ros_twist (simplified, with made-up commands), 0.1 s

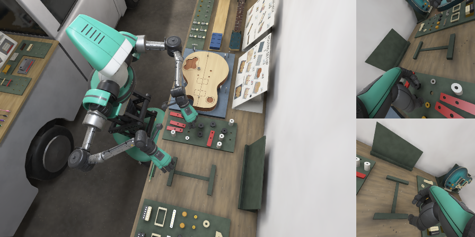R 454 -416 206, -1 1 -100, 91 -42 -1, 28, tips 15 25 124, 21 68 125, 4 69 125, -12 69 122, -27 71 109. L 504 -149 111, -1 1 -100, -73 69 1, 34, tips 15 -22 125, 24 -71 125, 7 -71 125, -10 -40 66, -21 -39 60. Base. Camera 656 -664 1303, -16 40 -90, 97 22 -8

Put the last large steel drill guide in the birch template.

right_twist: {linear: {x: 0.000, y: 0.000, z: 0.000}, angular: {x: 0.00, y: 0.00, z: 0.00}}
right_gripper: {position: 0.028}
right_thumb: {thumb_x: 0.000, thumb_y: 0.000, thumb_z: 0.000}
right_index: {index_x: 0.000, index_y: 0.000, index_z: 0.000}
right_middle: {middle_x: 0.000, middle_y: 0.000, middle_z: 0.000}
right_ring: {ring_x: 0.000, ring_y: 0.000, ring_z: 0.000}
right_little: {little_x: 0.000, little_y: 0.000, little_z: 0.000}
left_twist: {linear: {x: 0.007, y: -0.128, z: -0.088}, angular: {x: 0.01, y: -0.01, z: -0.12}}
left_gripper: {position: 0.034}
left_thumb: {thumb_x: 0.000, thumb_y: 0.000, thumb_z: 0.000}
left_index: {index_x: 0.000, index_y: 0.000, index_z: 0.000}
left_middle: {middle_x: 0.000, middle_y: 0.000, middle_z: 0.000}
left_ring: {ring_x: 0.000, ring_y: 0.000, ring_z: 0.000}
left_little: {little_x: 0.000, little_y: 0.000, little_z: 0.000}
cmd_vel: {linear: {x: 0.000, y: 0.000}, angular: {z: 0.00}}
